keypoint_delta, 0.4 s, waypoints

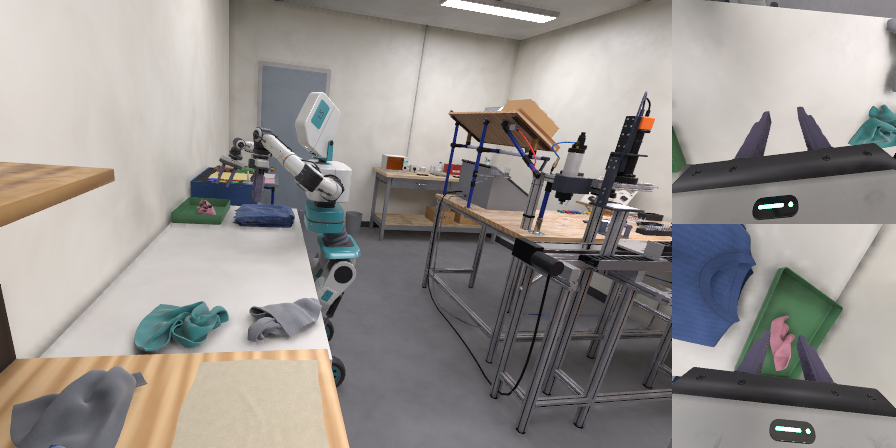R -644 415 2013, -35 93 -9, -82 -35 -45, 50. L -308 337 1402, -7 100 -3, 38 0 -93, 50. Base. Camera 1455, 3 29 96, 100 -9 0

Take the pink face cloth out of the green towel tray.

R479521520488499498490493498 L514492415528498502477500467 B500500500
